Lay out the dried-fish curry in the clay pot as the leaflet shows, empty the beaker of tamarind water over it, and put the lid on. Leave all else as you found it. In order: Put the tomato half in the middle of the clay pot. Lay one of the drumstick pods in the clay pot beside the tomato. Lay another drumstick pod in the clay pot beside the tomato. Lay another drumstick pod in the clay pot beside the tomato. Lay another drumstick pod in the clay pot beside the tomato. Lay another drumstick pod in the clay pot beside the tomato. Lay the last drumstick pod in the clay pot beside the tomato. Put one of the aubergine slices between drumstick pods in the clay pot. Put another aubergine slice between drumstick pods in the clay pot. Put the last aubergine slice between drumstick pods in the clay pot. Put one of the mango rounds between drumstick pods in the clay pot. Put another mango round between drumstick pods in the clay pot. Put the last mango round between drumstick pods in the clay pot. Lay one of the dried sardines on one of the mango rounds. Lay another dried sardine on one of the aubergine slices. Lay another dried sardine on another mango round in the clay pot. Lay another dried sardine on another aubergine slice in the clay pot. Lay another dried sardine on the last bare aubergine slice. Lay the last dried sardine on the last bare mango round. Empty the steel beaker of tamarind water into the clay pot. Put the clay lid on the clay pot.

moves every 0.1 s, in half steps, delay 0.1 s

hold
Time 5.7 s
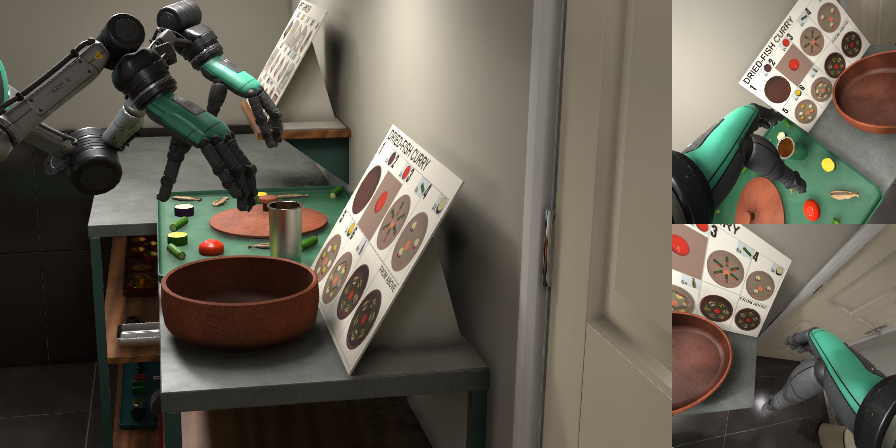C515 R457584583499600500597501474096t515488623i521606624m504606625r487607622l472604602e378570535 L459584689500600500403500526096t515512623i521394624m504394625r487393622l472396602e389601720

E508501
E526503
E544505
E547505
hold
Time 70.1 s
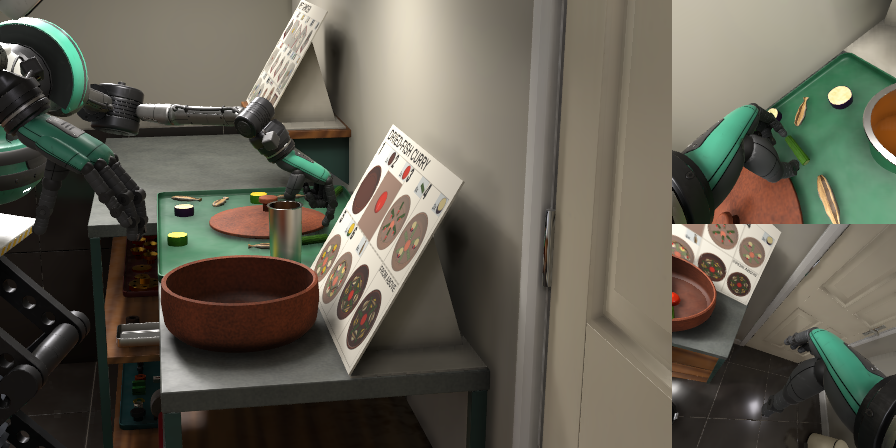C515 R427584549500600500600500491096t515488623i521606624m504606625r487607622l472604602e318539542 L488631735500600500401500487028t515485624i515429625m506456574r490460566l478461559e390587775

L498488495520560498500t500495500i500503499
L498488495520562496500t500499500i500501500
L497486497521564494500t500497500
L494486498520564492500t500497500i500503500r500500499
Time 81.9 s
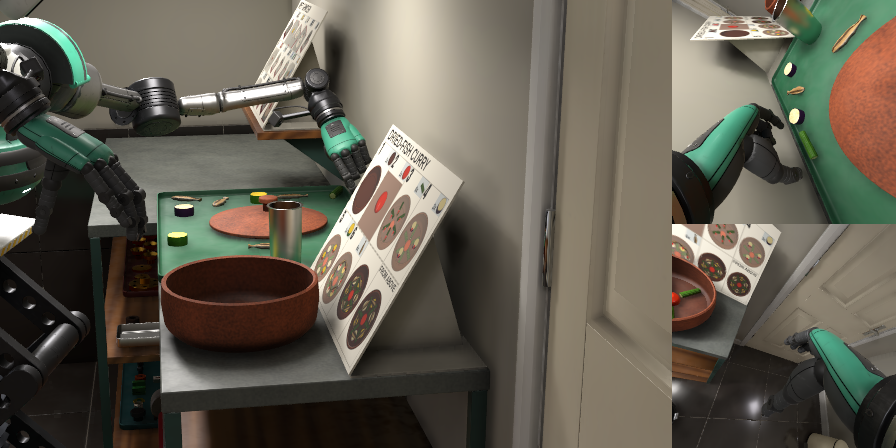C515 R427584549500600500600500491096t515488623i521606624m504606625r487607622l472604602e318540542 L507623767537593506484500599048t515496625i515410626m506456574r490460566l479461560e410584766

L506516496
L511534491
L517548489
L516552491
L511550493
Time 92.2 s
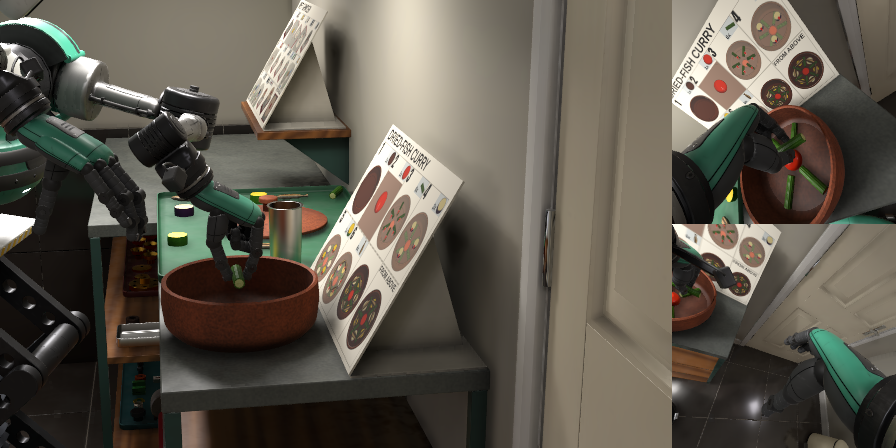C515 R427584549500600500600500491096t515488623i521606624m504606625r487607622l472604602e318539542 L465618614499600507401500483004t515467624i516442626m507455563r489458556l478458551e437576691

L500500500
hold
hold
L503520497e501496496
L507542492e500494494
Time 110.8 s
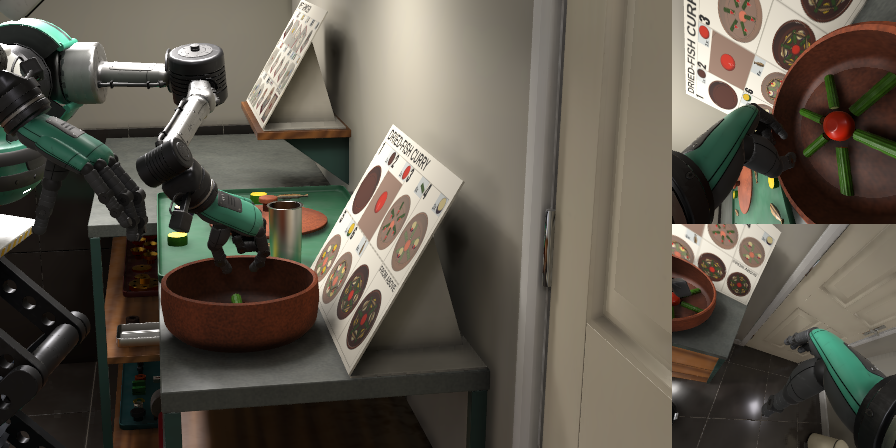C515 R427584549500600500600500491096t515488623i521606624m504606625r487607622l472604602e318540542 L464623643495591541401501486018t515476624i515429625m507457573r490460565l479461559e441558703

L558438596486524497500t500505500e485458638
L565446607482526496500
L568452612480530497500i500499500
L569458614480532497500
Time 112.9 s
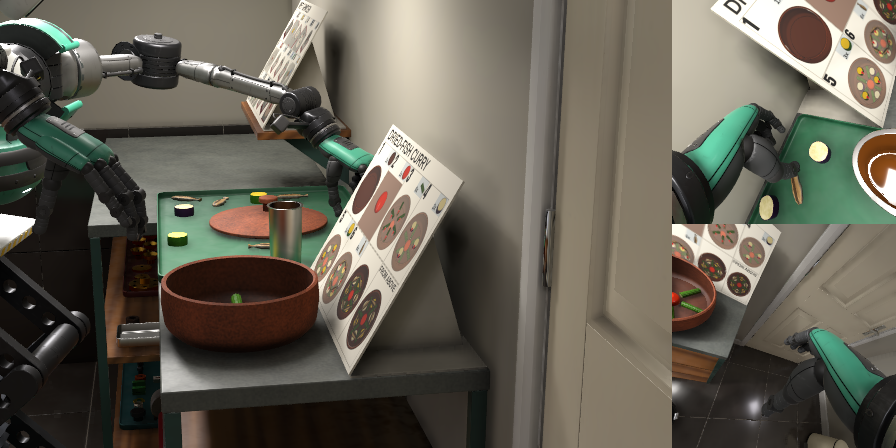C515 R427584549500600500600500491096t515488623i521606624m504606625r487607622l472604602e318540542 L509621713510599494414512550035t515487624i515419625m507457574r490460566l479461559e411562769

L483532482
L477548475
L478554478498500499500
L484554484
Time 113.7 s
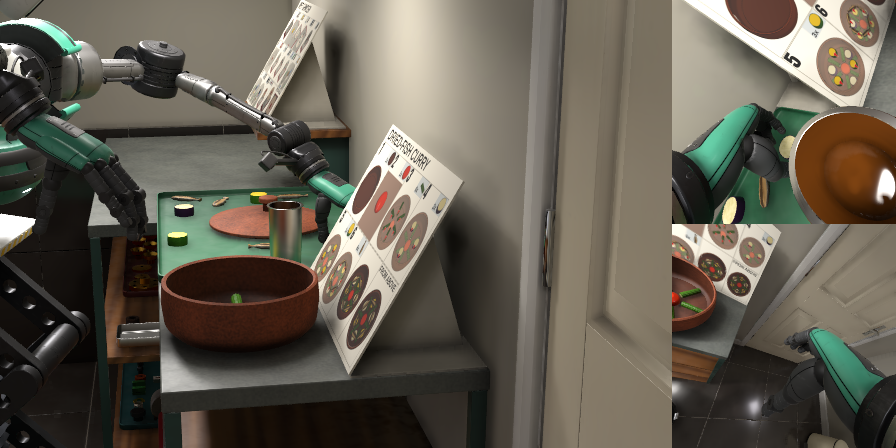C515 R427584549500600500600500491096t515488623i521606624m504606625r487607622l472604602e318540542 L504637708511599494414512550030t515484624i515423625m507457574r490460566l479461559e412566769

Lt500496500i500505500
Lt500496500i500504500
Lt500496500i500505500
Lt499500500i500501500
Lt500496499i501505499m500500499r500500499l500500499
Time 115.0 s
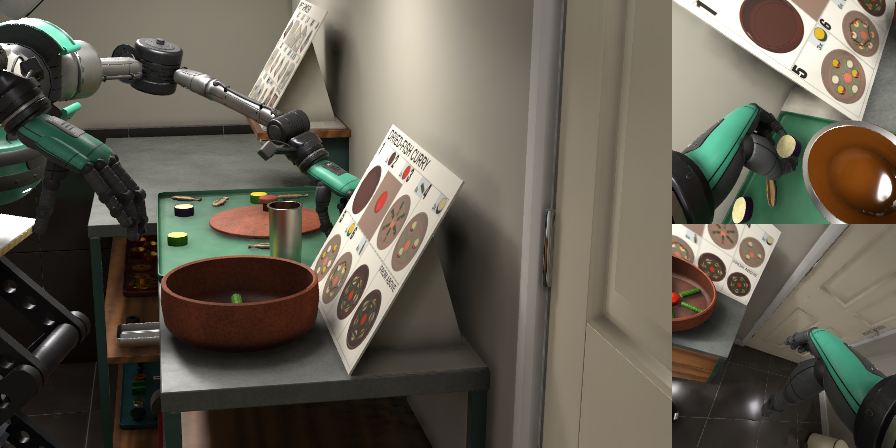C515 R427584549500600500600500491096t515488623i521606624m504606625r487607622l472604602e318540542 L503629708511599494414513550022t515479624i515429625m507457568r491460561l479460555e411564770

L494398485500506500500m500500497r500499497l500499498e492474506
L489390471499508497500e497470501
L483388450499510497500
L471412423499512497500m500499499r499499499l500499499
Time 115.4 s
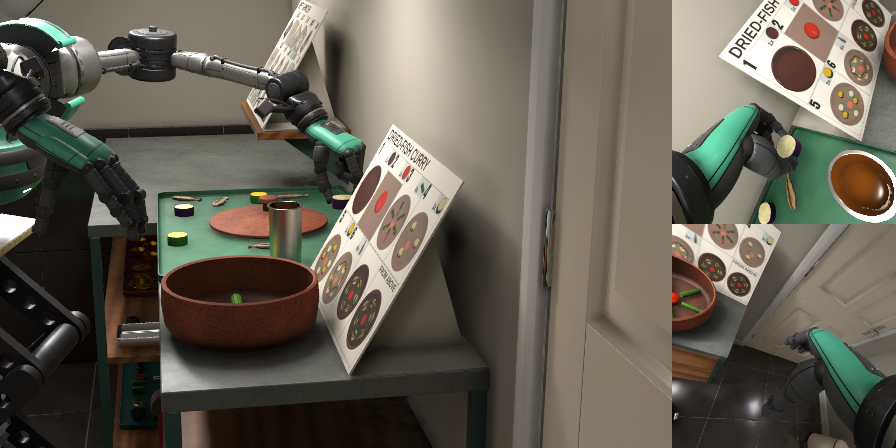C515 R427584549500600500600500491096t515488623i521606624m504606625r487607622l472604602e318539542 L502609704512599492417514554022t515479624i515429625m507456564r491459557l479459552e409558771

L462448394499512497500
L454486374499512497500
L452508367497512497500m500499499r500498499e545490460
L452518367497514497500
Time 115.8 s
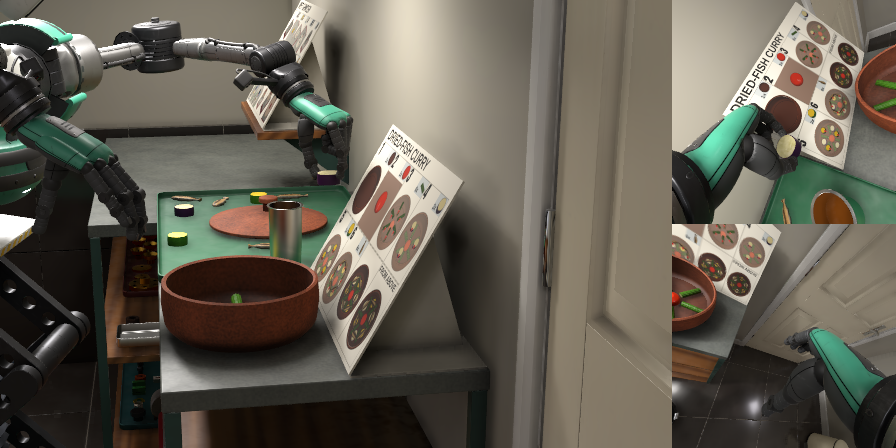C515 R427584549500600500600500491096t515488623i521606624m504606625r487607622l472604602e318540542 L495597685513599491422516560022t515479624i515429625m507456563r490459556l478458551e414555767

L453524370497514497500
L453530372496514499500
L454536374496512499500e555512430
L454540374497512497500e553512425
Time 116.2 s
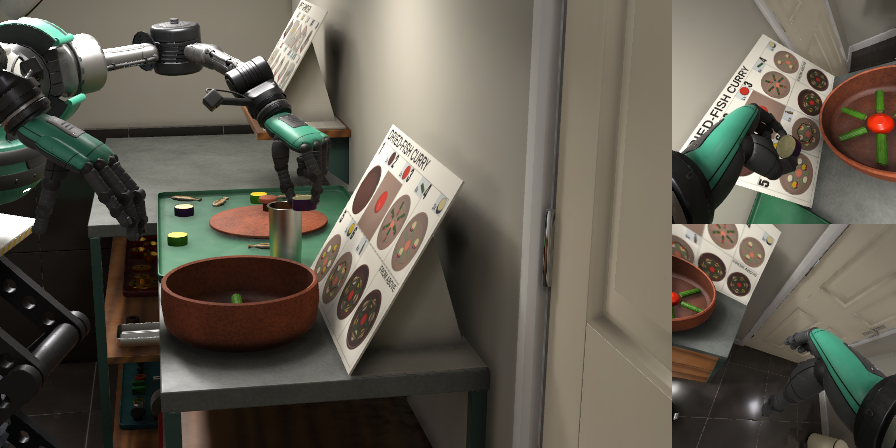C515 R427584549500600500600500491096t515488623i521606624m504606625r487607622l472604602e318539542 L486602658514598488428518567023t515479624i515429625m507455562r490457556l478458551e425555756

L456544375495512496500e549520417
L457544380495510496500e544526416
L459546391497508497500
L466542408499506497500
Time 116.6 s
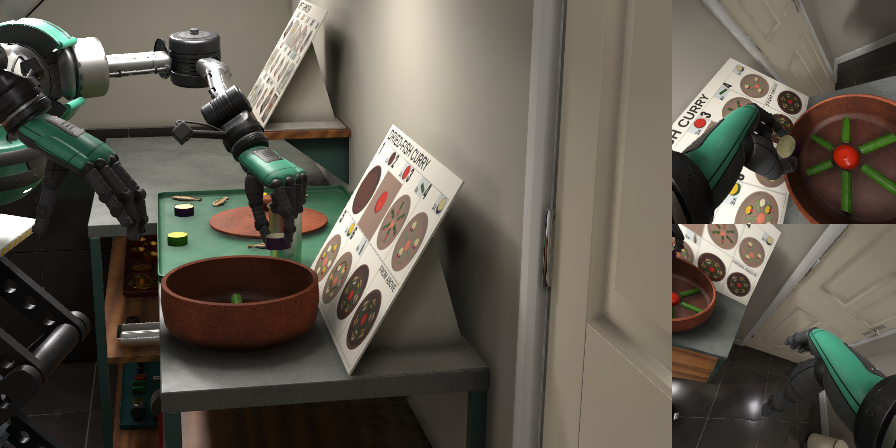C515 R427584549500600500600500491096t515488623i521606624m504606625r487607622l472604602e318539542 L477611632514598484434521572023t515479624i515429625m507455562r490457556l478458551e435558740

L476532428499504497500
L486520455498504499500
L492508480498502499500
L499500497
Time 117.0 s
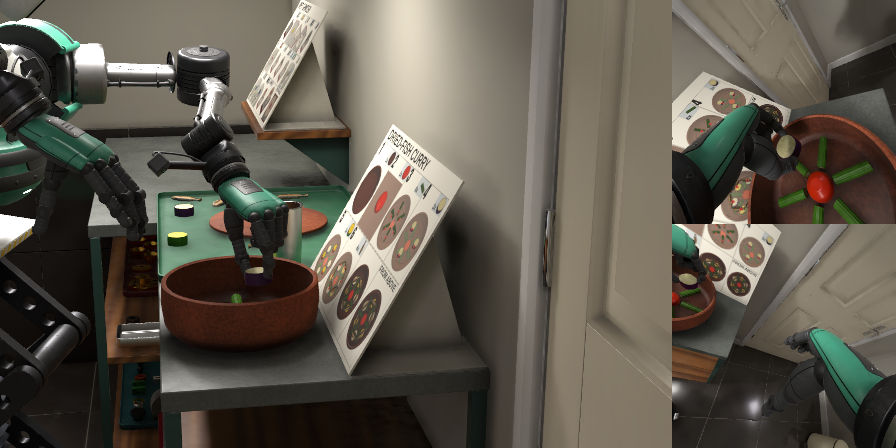C515 R427584549500600500600500491096t515488623i521606624m504606625r487607622l472604602e318540542 L472618616514598483437522575023t515479624i515429625m507455562r490457556l478458551e439564727

hold
hold
hold
L507518498
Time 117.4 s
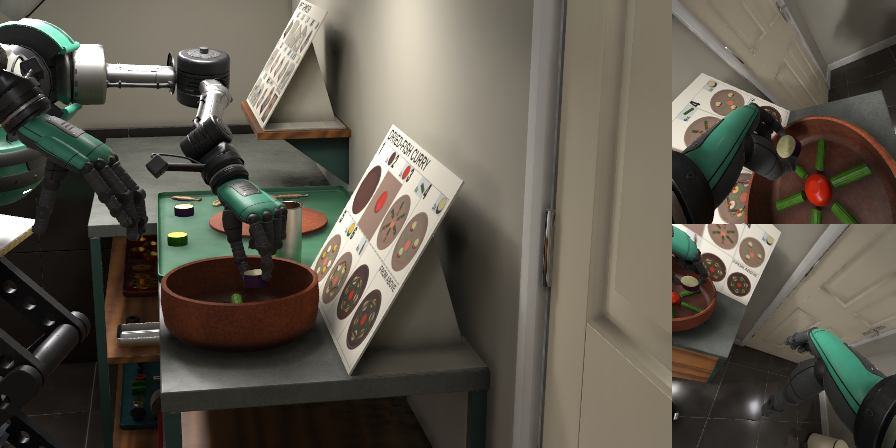C515 R427584549500600500600500491096t515488623i521606624m504606625r487607622l472604602e318540542 L472618616514597483437522575023t515479624i515429625m507455562r490457556l478458551e439564726

L513536494e502514488
L515554493e501524484
L515556493e499528485
L510554495e498532489
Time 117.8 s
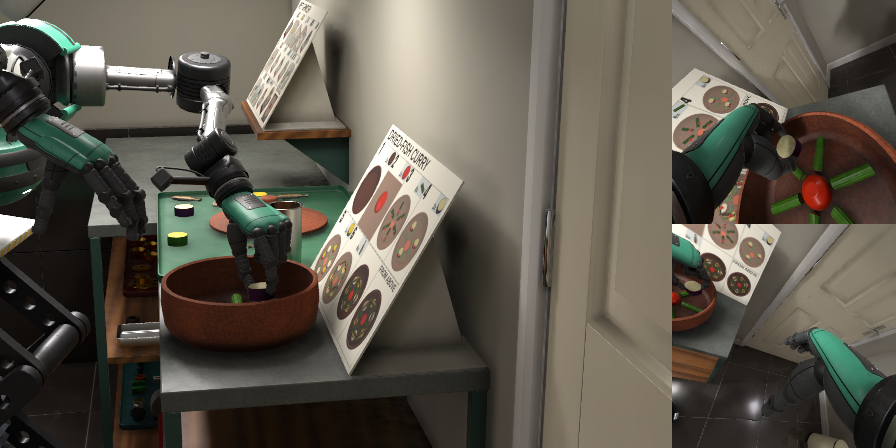C515 R427584549500600500600500491096t515488623i521606624m504606625r487607622l472604602e318540542 L474626615514598483437522575023t515479624i515429625m507455562r490457556l478458551e440569724

L504546499e498528493
L500536500e499520497
L500524500t500492499i501508499e499516497
L500514500t500497500i500503500e498510499
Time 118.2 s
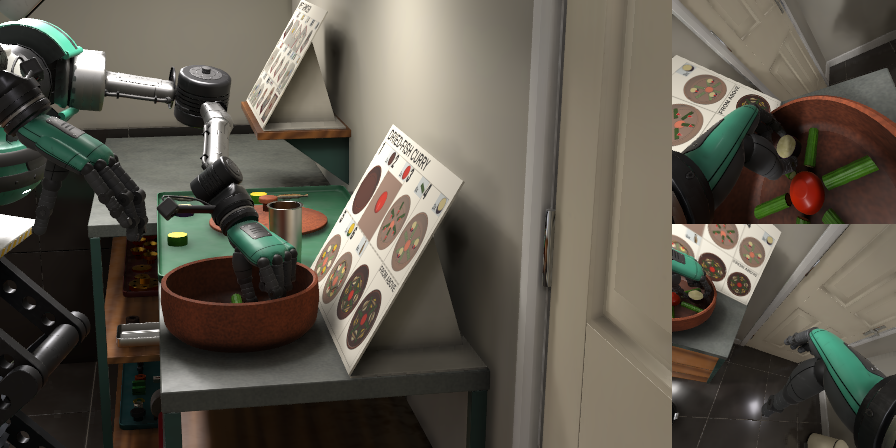C515 R427584549500600500600500491096t515488623i521606624m504606625r487607622l472604602e318540542 L475634614514598483437522575023t515479624i515429625m507455562r490457556l478458551e439572722

L500510500t500501500i500499500
Lt500501500i500499500
Lt500502500i500498500
Lt500502500i500498500
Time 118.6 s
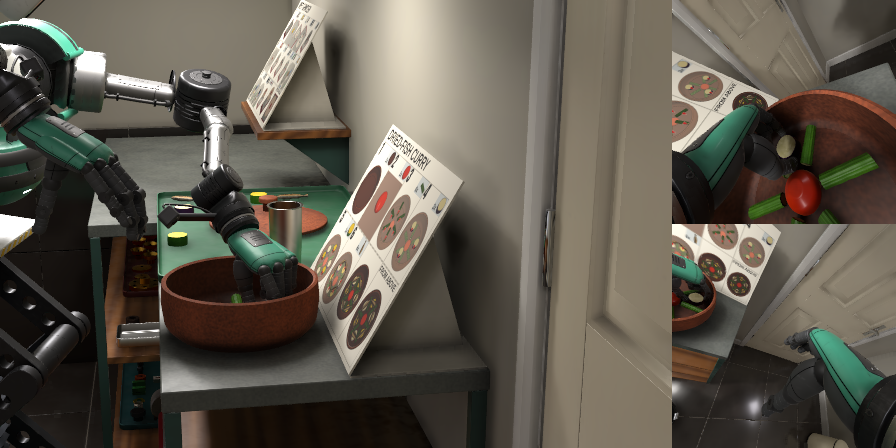C515 R427584549500600500600500491096t515488623i521606624m504606625r487607622l472604602e318540542 L475637614514597483437522575025t515481624i514427625m507455562r490457556l478458551e439574722

Lt500503500i500497500
hold
hold
L499488502t500502500
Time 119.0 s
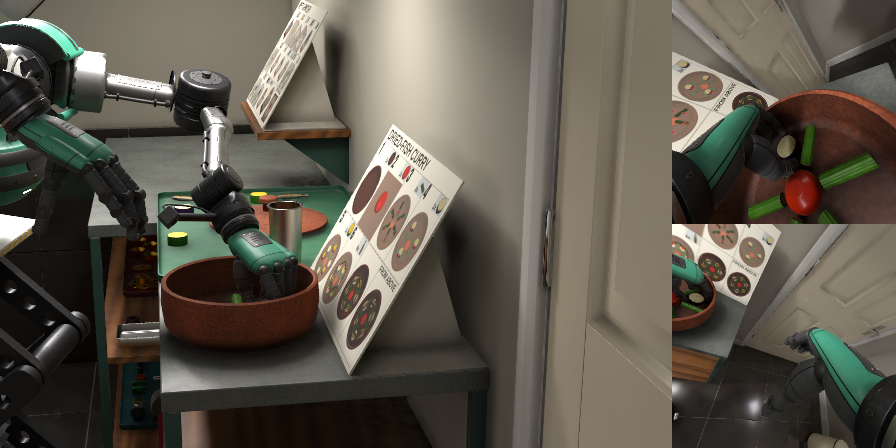C515 R427584549500600500600500491096t515488623i521606624m504606625r487607622l472604602e318540542 L475637614514597483437522575029t515483624i514424625m507455562r490457556l478458551e439574722

L499476502
L499460502i500499500m500501503r500502502l500501501
L501450504t500501500i500498500m500502507r500501504l501503503
L506438519502502501500t500503500i500496500m500502507r500503504l500502505
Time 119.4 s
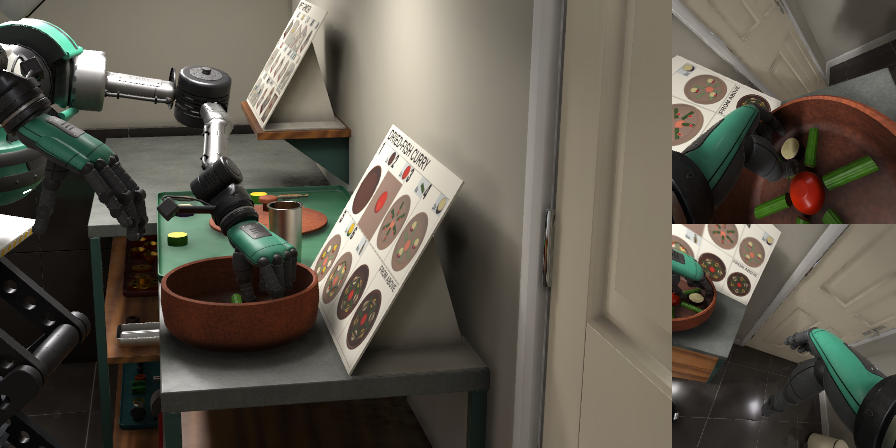C515 R427584549500600500600500491096t515488623i521606624m504606625r487607622l472604602e318540542 L475632615514597483437522575030t515484624i514424625m507455563r490457556l478459551e439572723

L509434535504506501500m500501507r500501506l500501503e497446533
L514432558506508500500i501497500m499500505l500500502e490438554
L518434578506512500500r500500504l501500502e482440566
L524442597508514503500m500499502e472448577
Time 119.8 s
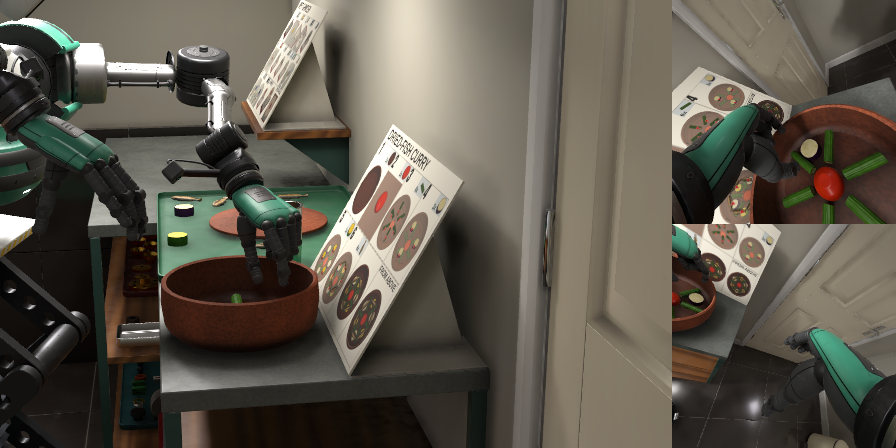C515 R427584549500600500600500491096t515488623i521606624m504606625r487607622l472604602e318540542 L477619621514598484440521577034t515487624i515420625m506457572r490460563l478461556e439562730

L528448609509516503500r500500502l500500502e465458579
L528456615512518502500l500500502e458468579
L528466617512518502500r500500501
L530470618510520501500
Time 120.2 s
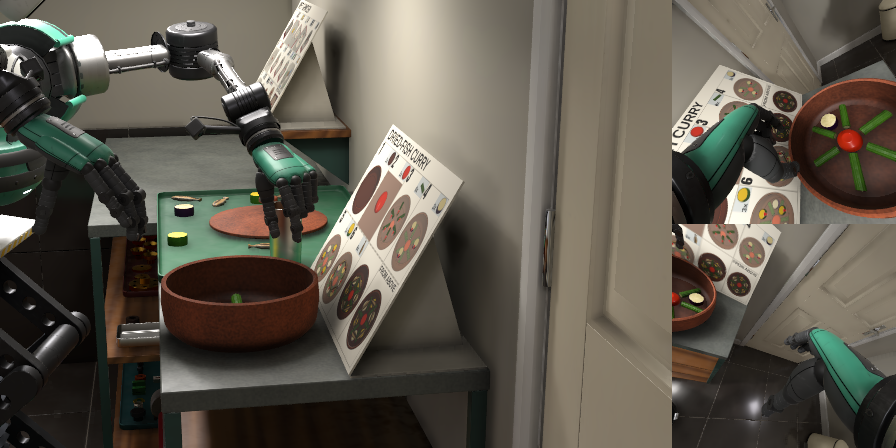C515 R427584549500600500600500491096t515488623i521606624m504606625r487607622l472604602e318540542 L482608645512599490450515585035t515487624i515419625m506456574r490460566l478461559e430553749

L531480620512520502500
L531486625513522500500l500500501
L532492629513522500500e461510546
L535500634513522498500e466508537
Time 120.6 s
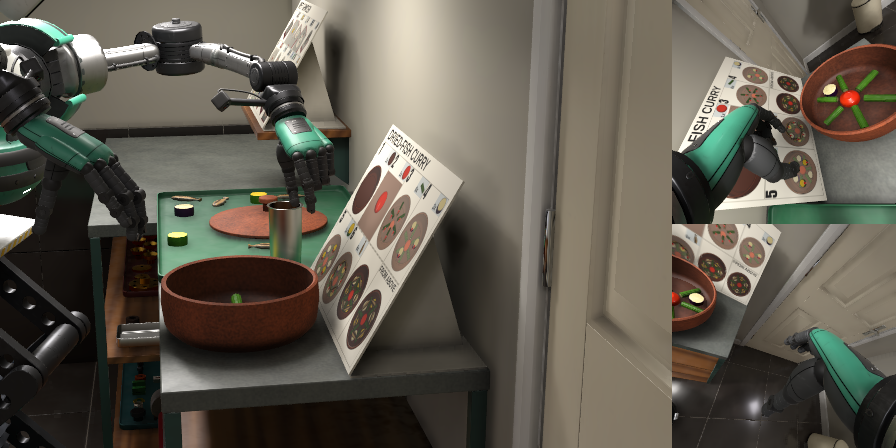C515 R427584549500600500600500491096t515488623i521606624m504606625r487607622l472604602e318540542 L488604667512599495460509591035t515487624i515419625m506456574r490460566l478461559e423555758

L535506634513524498500e471510530
L535514634513524498500e478512522
L533518634513522498500
L533524634514520496500
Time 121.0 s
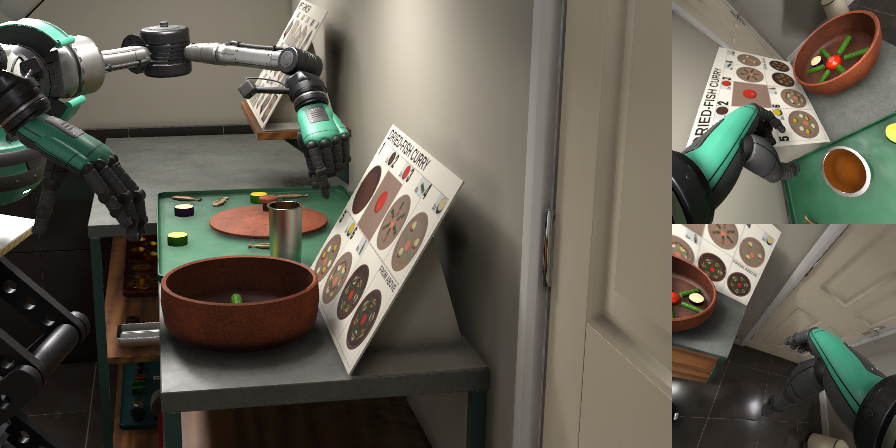C515 R427584549500600500600500491096t515488623i521606624m504606625r487607622l472604602e318540542 L494605694513599502476502597035t515487624i515419625m506456574r490460566l478461560e417557765

L531530631512520496500
L531534631512520496500
L533536627510520497500e506508494
L530538618510516497500
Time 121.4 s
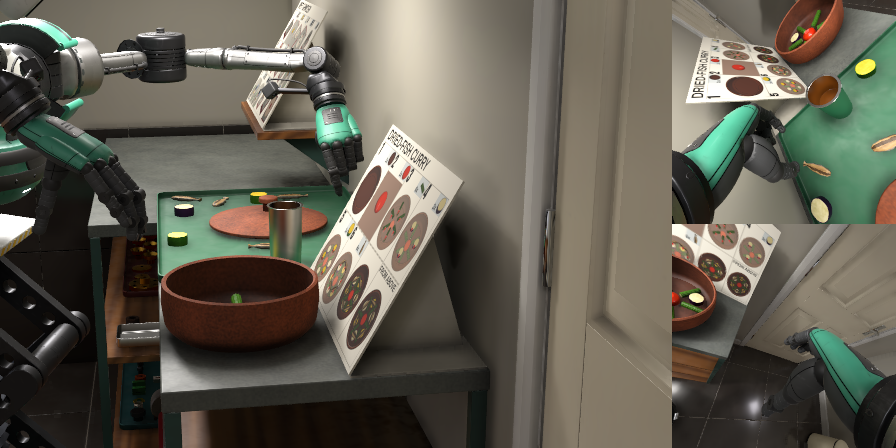C515 R427584549500600500600500491096t515488623i521606624m504606625r487607622l472604602e318539542 L501610721517598508489494599035t515487624i515419625m506456574r490460566l478461560e415560767

L527536606508514496500
L522532586506510496500
L515524562505506498500
L508514532
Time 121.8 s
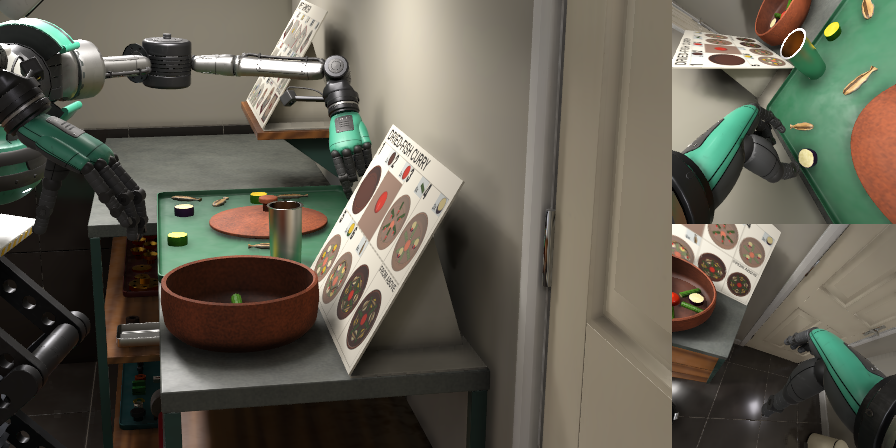C515 R427584549500600500600500491096t515488623i521606624m504606625r487607622l472604602e318540542 L506618743520597510499490599035t515487624i515419625m506456574r490460566l478461560e418562764

L502504511503502499500
hold
L500498500
hold
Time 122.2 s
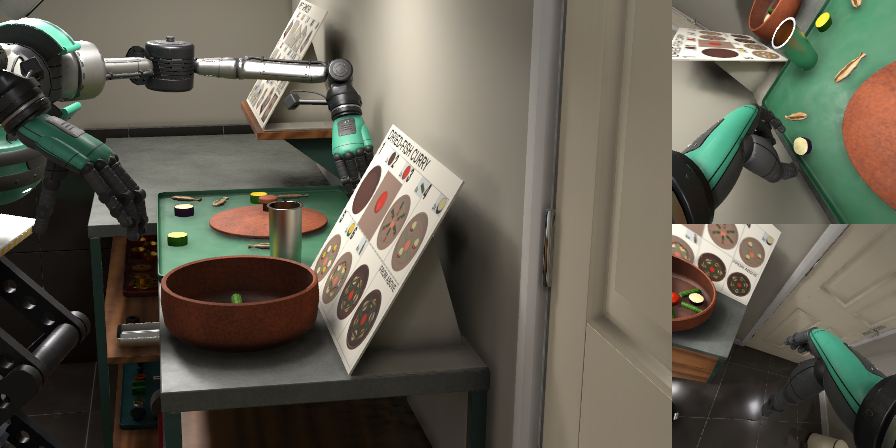C515 R427584549500600500600500491096t515488623i521606624m504606625r487607622l472604602e318540542 L507620748521597512501488599035t515487624i515419625m506456574r490460566l478461560e419563763

hold
hold
L508518496
L515538493
L521556488
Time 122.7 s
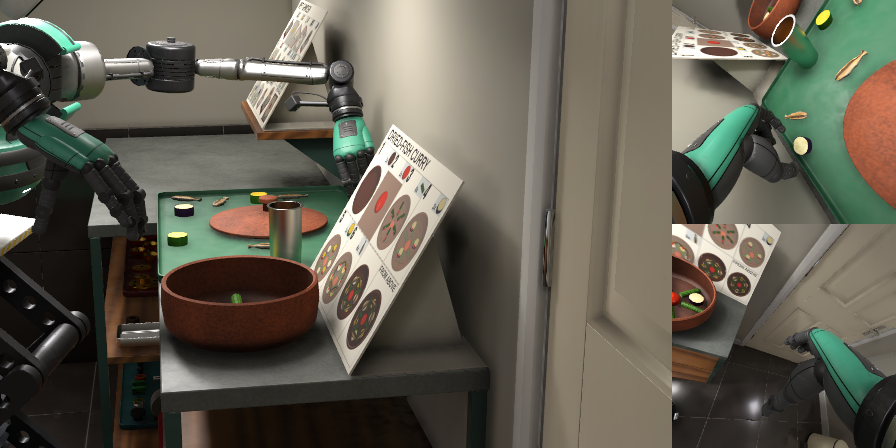C515 R427584549500600500600500491096t515488623i521606624m504606625r487607622l472604602e318539542 L508622747521597512500488599035t515487624i515419625m506456574r490460566l478461560e419564762

L520560490
L513558492
L506548496t500497500i500503500e514514484
L503536499t500495500i500505500
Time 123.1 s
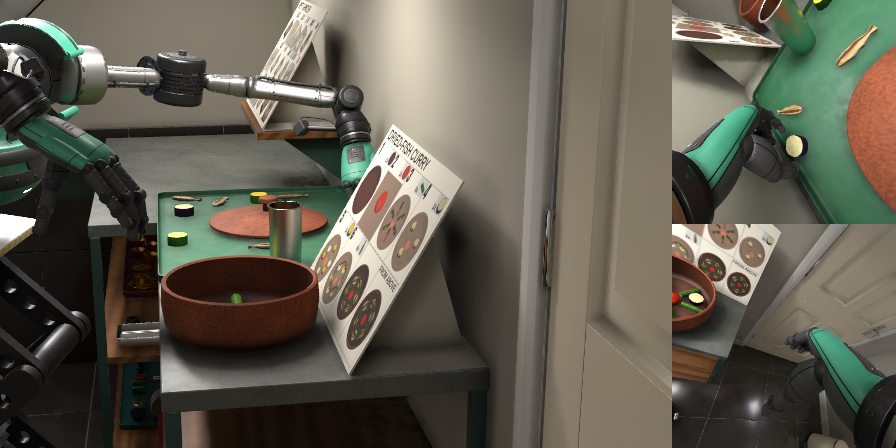C515 R427584549500600500600500491096t515488623i521606624m504606625r487607622l472604602e318540542 L511635745521597512501488599034t515487624i515419625m506456574r490460566l478461560e425569756

L502524501t500495500
L500514500t500496500i500505500
Lt500496500i500505500
L500500500t500496500i500505500
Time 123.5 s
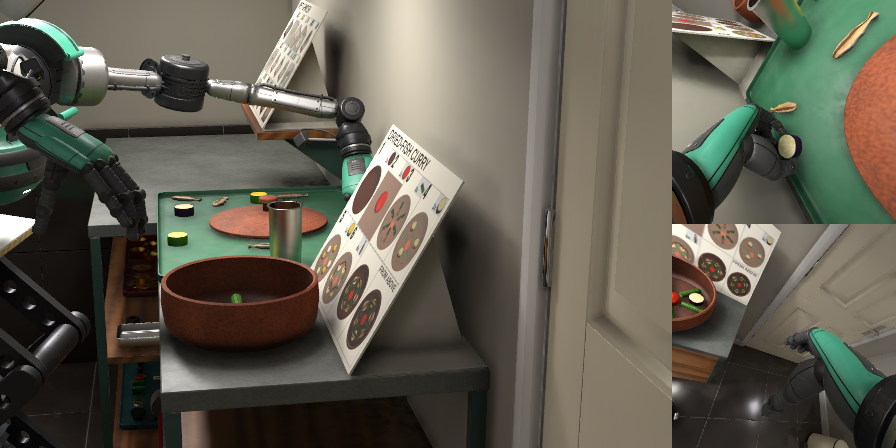C515 R427584549500600500600500491096t515488623i521606624m504606625r487607622l472604602e318540542 L512638746521597512500488599027t515482624i515425625m506456574r490460566l478461560e425571755

Lt500496500i500505500
Lt500499500i500502500
Lt500495499i500506499m500500499r500500499l501500499
Lt501490498i501510498m500500497r500500497l501500497
L500494500t501489498i501511498
L500482500t501488498i502512497m500500497r500500497l501500497
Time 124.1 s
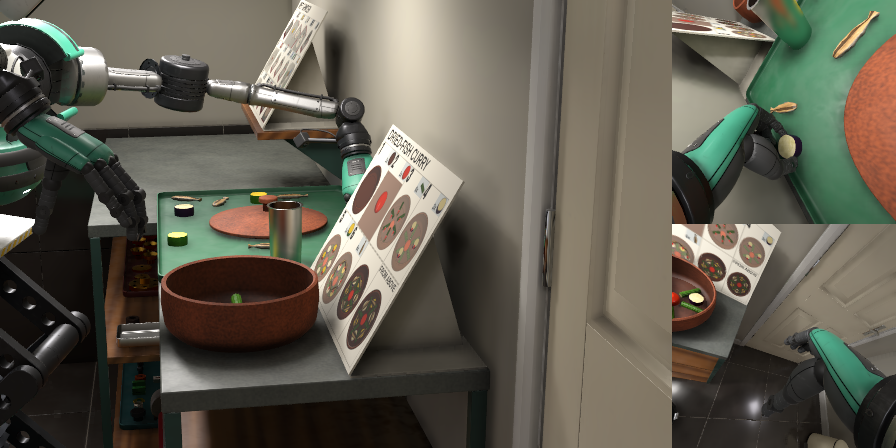C515 R427584549500600500600500491096t515488623i521606624m504606625r487607622l472604602e318540542 L512638746521597512500488599023t515479624i515428625m507456572r490460564l479461558e425571755

L498466499m500500497r500500497l501500497
L497452497m500500497
L494442487500502500500i501512498m500500497r500500497l500500498
L489430477t501488498m500500497r500500497l500500498
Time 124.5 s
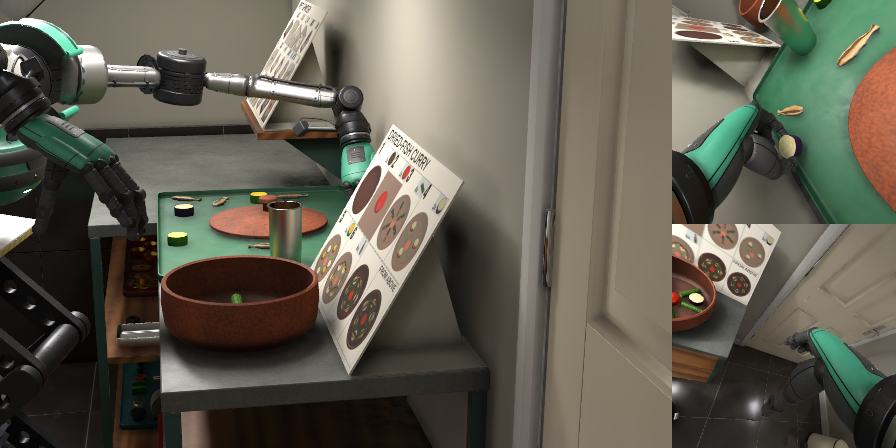C515 R427584549500600500600500491096t515488623i521606624m504606625r487607622l472604602e318540542 L511631745521597512500488599022t515480624i516429625m507456569r490460561l480461555e424568757

L483424458502504501500
L473422438502506501500m500500497r500499498l500499498e479464525
L464428414502510501500e483464519
L455436396502510501500
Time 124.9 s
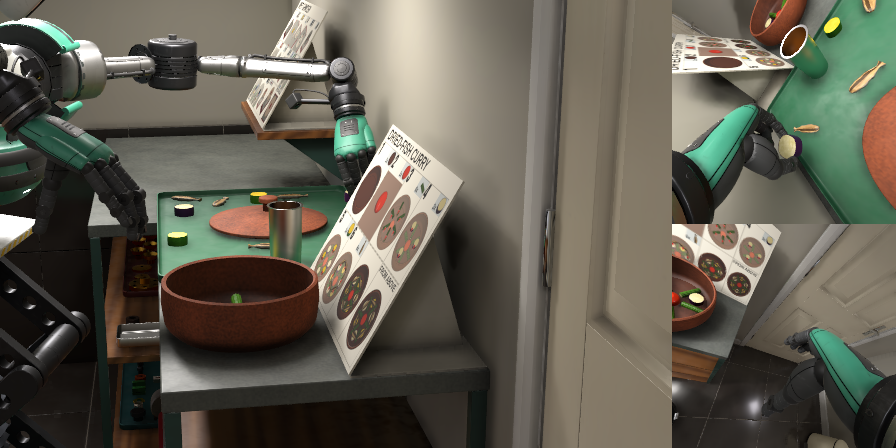C515 R427584549500600500600500491096t515488623i521606624m504606625r487607622l472604602e318540542 L507616735522597512504487599022t515480624i516429626m507456565r491460558l479460552e420562762

L450448381502512501500m500499498r499499499l500499499
L447456376502512501500
L445468371502512501500e507482492
L445478369502512501500r500498499l500499499e517484482
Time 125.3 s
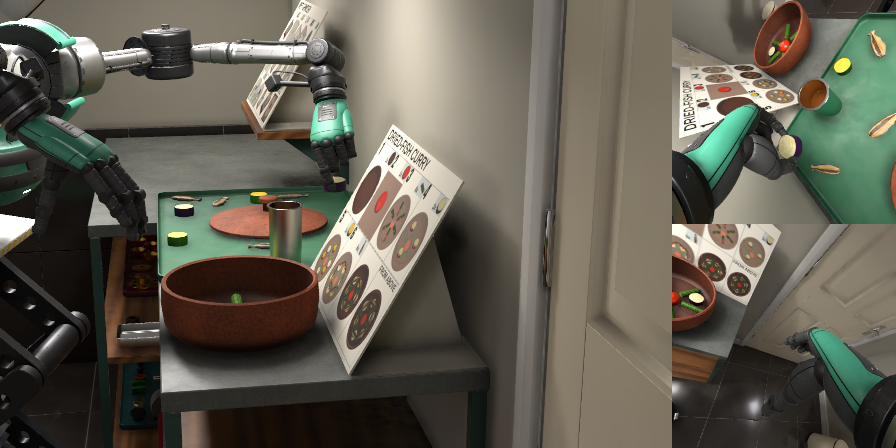C515 R427584549500600500600500491096t515488623i521606624m504606625r487607622l472604602e318540542 L497606711523597512512485598023t515480624i516429626m507455563r490459557l479459551e418557764

L443490369502514501500e524486474
L443502369502514501500e531492466
L443512369502514501500e536492457
L445520369502512501500e541498448
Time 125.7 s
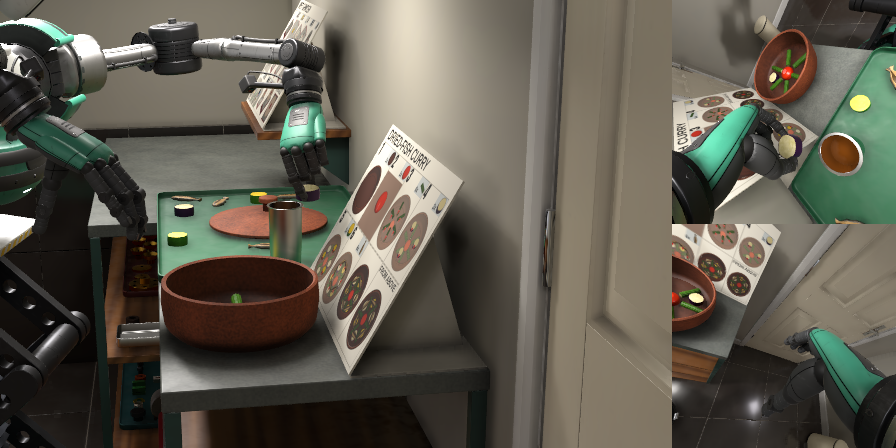C515 R427584549500600500600500491096t515488623i521606624m504606625r487607622l472604602e318540542 L486604684524596512521483596023t515480624i516429626m507455563r490457556l478458550e423554759

L446526372503512499500e541496442
L446536374503512499500e541500436
L448538379501510498500e538500431
L451542388500508500500
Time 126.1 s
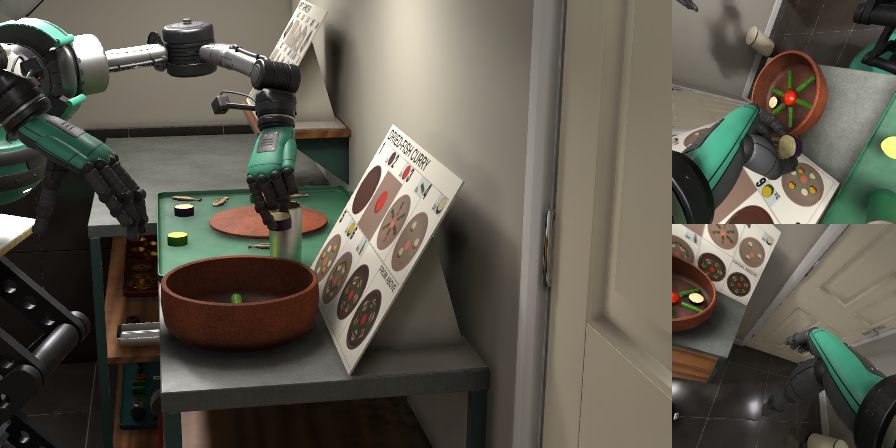C515 R427584549500600500600500491096t515488623i521606624m504606625r487607622l472604602e318540542 L476610657525596512529480594023t515480624i516429626m507455563r490457556l478458550e431553747

L458538405500508500500
L469532428
L481520456
L492510480498502499500
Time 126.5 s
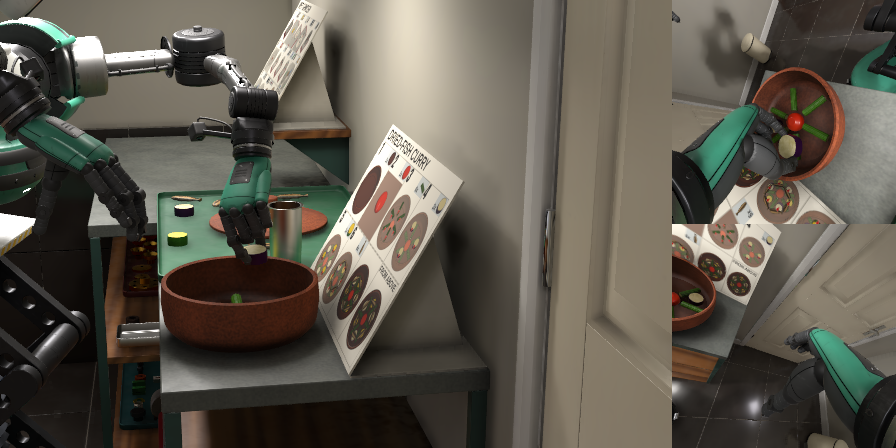C515 R427584549500600500600500491096t515488623i521606624m504606625r487607622l472604602e318539542 L468618639525596512533480592023t515480624i516429626m507455563r490457556l478458550e438556732

hold
hold
hold
hold
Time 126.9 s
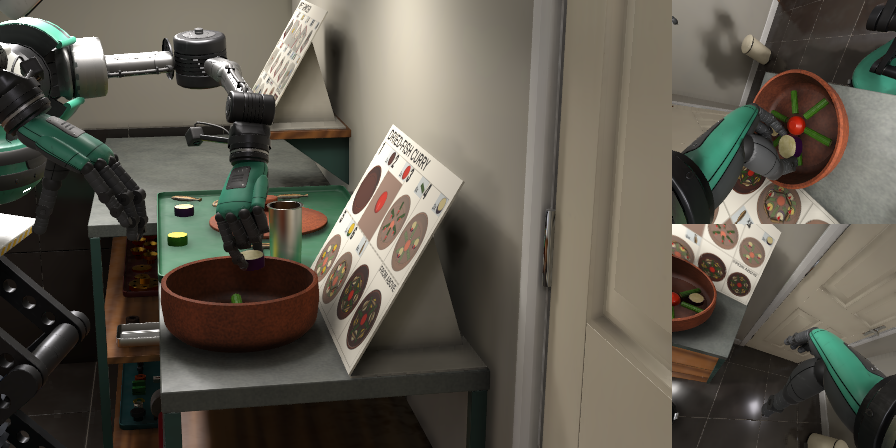C515 R427584549500600500600500491096t515488623i521606624m504606625r487607622l472604602e318539542 L468618638526596511534480592023t515480624i516429626m507455563r490457556l478458550e438556731

L504516506
L508534513e500510506
L511552517e500518506
L511556517e498522506
L507554511
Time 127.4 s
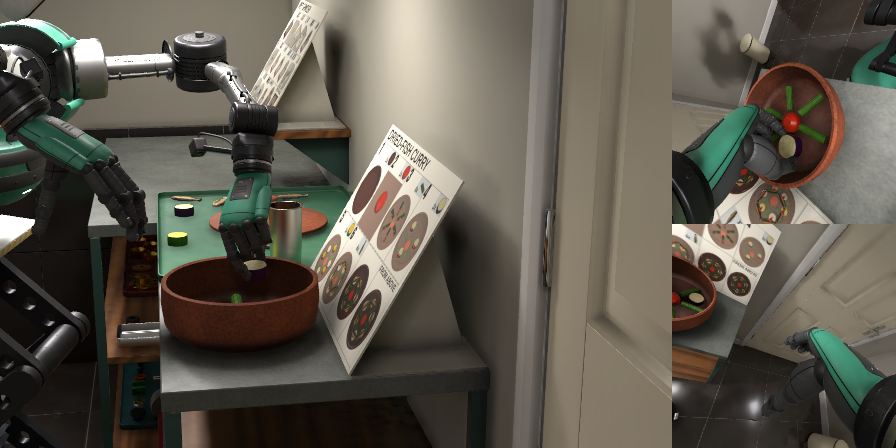C515 R427584549500600500600500491096t515488623i521606624m504606625r487607622l472604602e318540542 L469624640526596511534480592023t515480624i516429626m507455563r490457556l478458550e438558732

L502546505
L500536500
L500524500t501491498i500509498
L500516500t500497500i500503500
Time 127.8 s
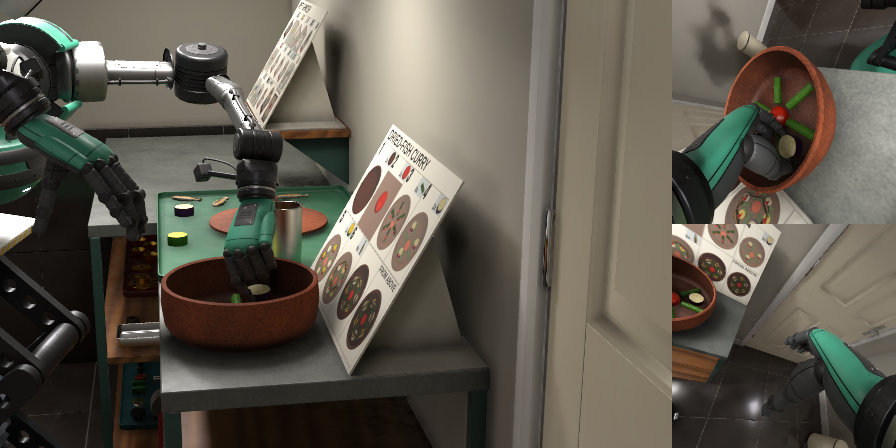C515 R427584549500600500600500491096t515488623i521606624m504606625r487607622l472604602e318539542 L470634641526596511534480592023t515480624i516429626m507455563r490457556l478458550e438563732

L500510500t500501500i500499500
Lt500501500i501499500
Lt500502500i500498500
Lt500502500i500498500
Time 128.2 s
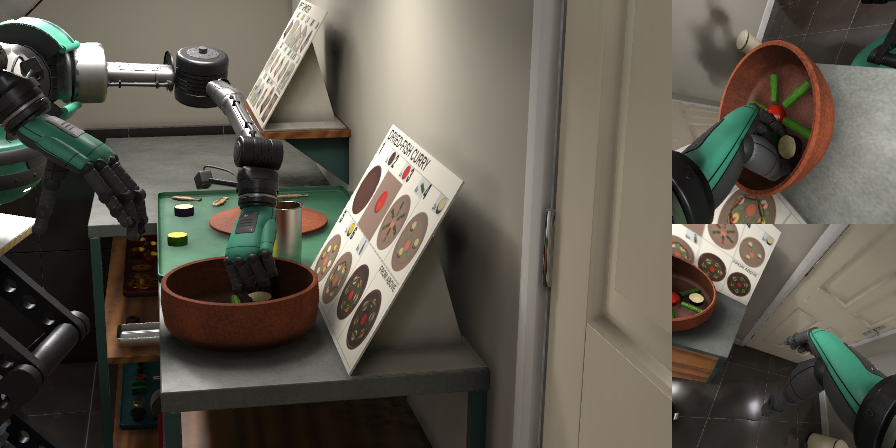C515 R427584549500600500600500491096t515488623i521606624m504606625r487607622l472604602e318539542 L470636641526596511534480592025t515481624i515427626m507455563r490457556l478458550e438564731

Lt500504500i500496500
Lt500502500i500496500m500501503r500501502l500501501
Lm500501507r500503503l501502505
L499494502m500501506r500503503
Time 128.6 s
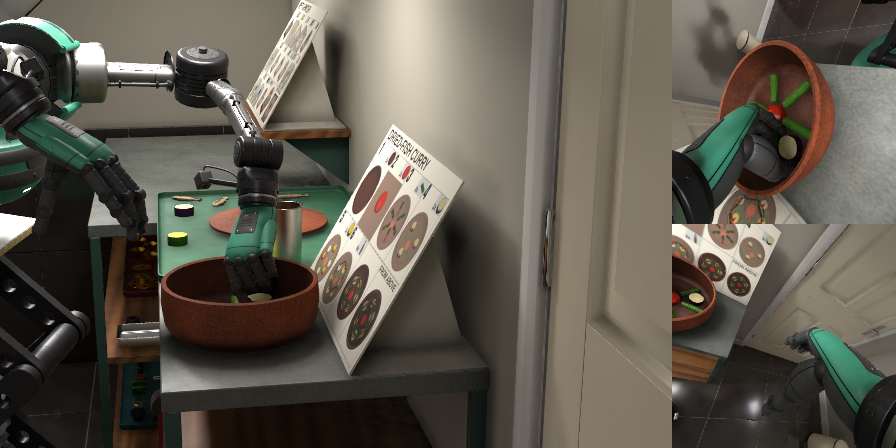C515 R427584549500600500600500491096t515488623i521606624m504606625r487607622l472604602e318539542 L470636641526596511534480592030t515484624i515424626m507455563r490457556l478458551e438564731

L499484502r500501503
L500468500m500500502r500500502l500500502
L500454500m500500503r500500502
L501440503500496500500t500503500i500497500m500500504r500500502l500501502e499468508
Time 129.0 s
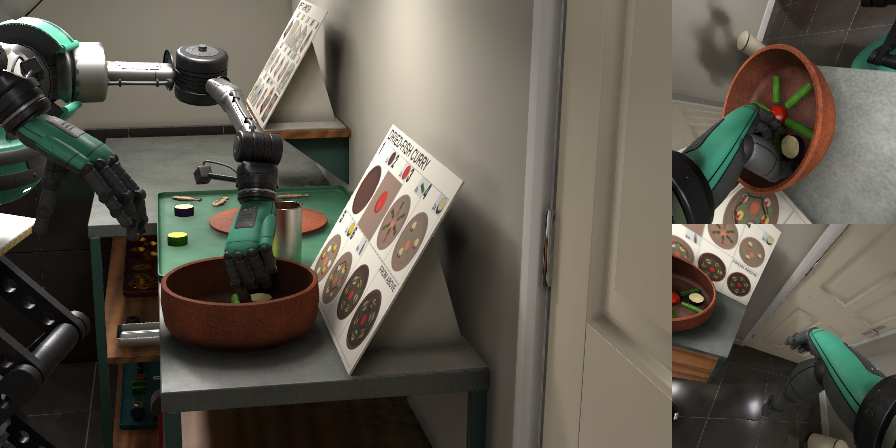C515 R427584549500600500600500491096t515488623i521606624m504606625r487607622l472604602e318539542 L470632641526596511534480592030t515484624i515422626m507456570r490460561l479460556e438562732

L500426506500490500500t500504500r500500502l501501503e496458511
L501414517499482502500t500503500m500500502r500500502e490454522
L504402531499474502500r500500502l500500502
L504416563501468503500r500500502
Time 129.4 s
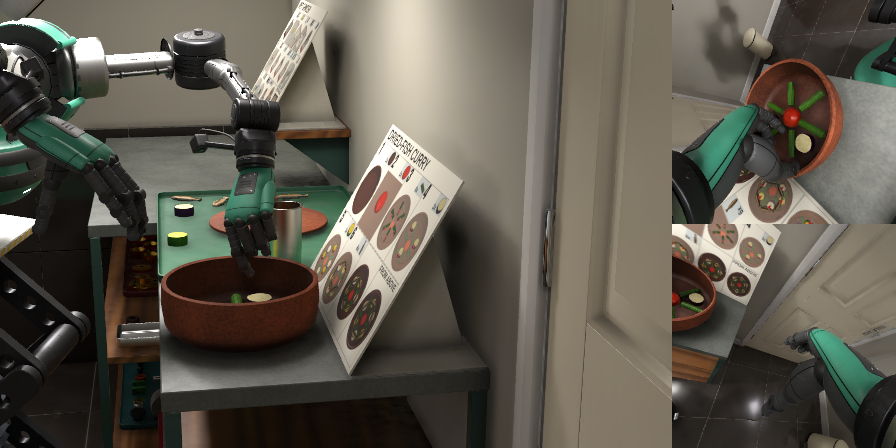C515 R427584549500600500600500491096t515488623i521606624m504606625r487607622l472604602e318539542 L470619643525596512528481594034t515487624i515420626m507456573r490460563l479461558e437555735

L506438599501462504500r500500502
L505464627500456506500r500500502e441484598
L502476638498452506500e427490602
L495482640499448504500e415498600
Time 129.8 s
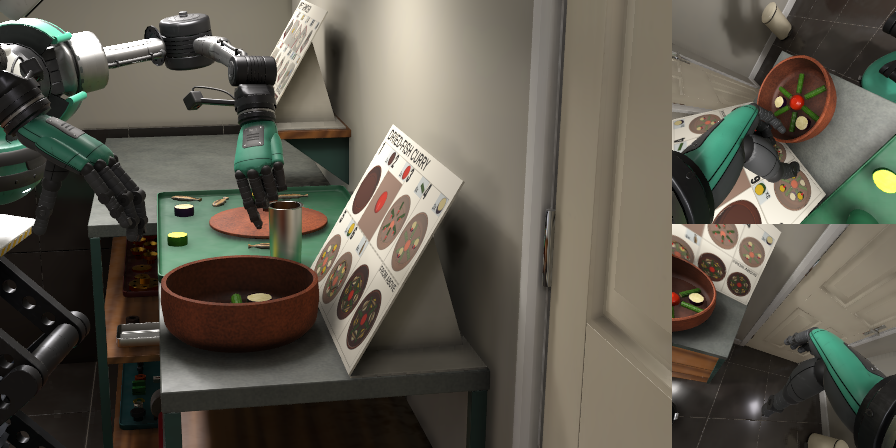C515 R427584549500600501600500491096t515488623i521606624m504606625r487607622l472604602e318540542 L471606661519597517503482598035t515488624i515420626m507456574r490460565l478461559e428550750

L490484640499446504500e407508593
L486492641500444506500e402518583
L481496642498444506500e394526576
L478498640496442505500e387530565
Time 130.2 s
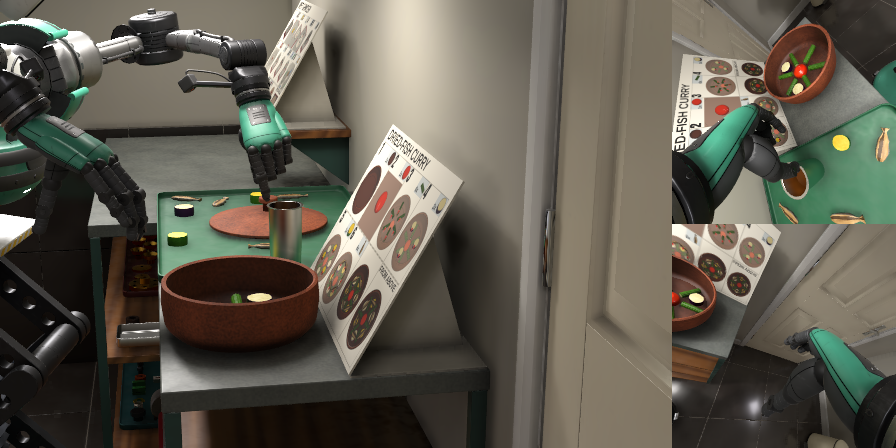C515 R427584549500600501600500491096t515488623i521606624m504606625r487607622l472604602e318539542 L468602693507598521463483591035t515488624i515420626m507456574r490460566l478461559e404552774

L471504640496440505500
L466508638496440505500
L460512636497440503500
L454516634497440503500
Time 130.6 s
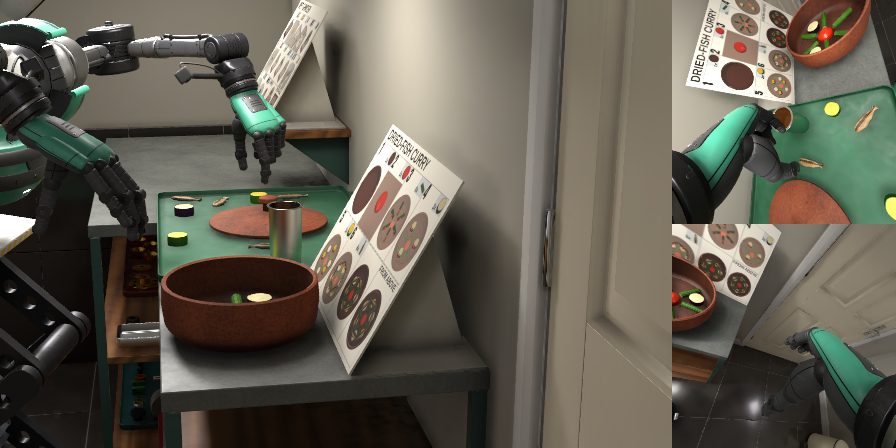C515 R427584550500600500600500491096t515488623i521606624m504606625r487607622l472604602e318540542 L461603721496598517430485570035t515488624i515420626m507456574r490460566l478461559e379561783

L449520632497442503500e372544503
L445524631497442503500e376546492
L440528627496444501500
L437532624496446501500
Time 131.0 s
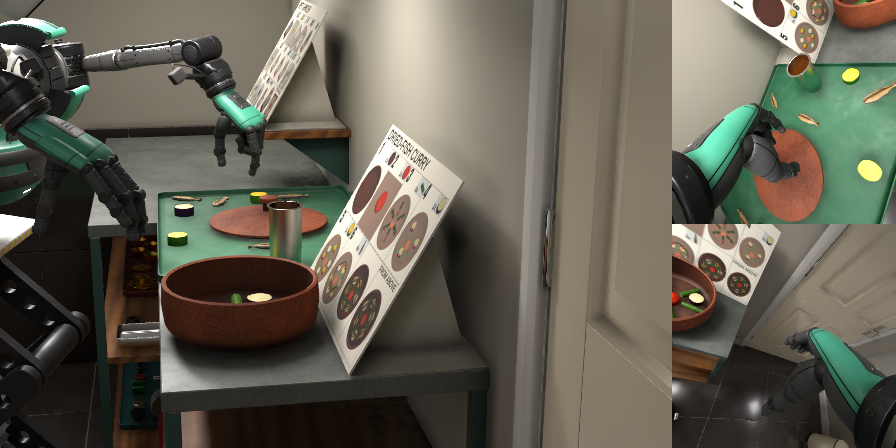C515 R427584549500600500600500491096t515488623i521606624m504606625r487607622l472604602e318540542 L452607744490599511410486541035t515488624i515420626m507456574r490460566l478461559e359568783

L431536622497448501500
L428536619497450501500e403526456
L423540615498452499500e411524451
L423542607496458499500e422520450
